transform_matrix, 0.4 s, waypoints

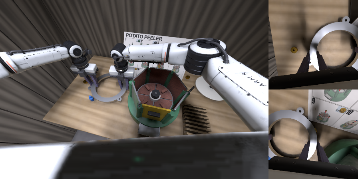R 494 44 30, 0 0 -100, -15 -99 0, 28. L 530 252 30, 0 0 -100, -15 -99 0, 28. Base. Head -3 56. Camera 142 -3 522, 56 -3 -83, -5 -100 0
right matrix: 0.989 -0.149 -0.004 0.494 -0.149 -0.989 0.000 0.044 -0.004 0.000 -1.000 0.030; gripper: 0.028
left matrix: 0.989 -0.149 0.002 0.530 -0.149 -0.989 0.000 0.252 0.002 0.000 -1.000 0.030; gripper: 0.028
base: 0.000 0.000 0.000
head: -0.052 0.977

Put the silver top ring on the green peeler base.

right matrix: 0.986 -0.164 0.015 0.495 -0.163 -0.986 -0.014 0.043 0.017 0.012 -1.000 0.031; gripper: 0.000
left matrix: 0.987 -0.160 0.010 0.530 -0.160 -0.987 -0.013 0.252 0.012 0.011 -1.000 0.027; gripper: 0.000
head: -0.050 0.976
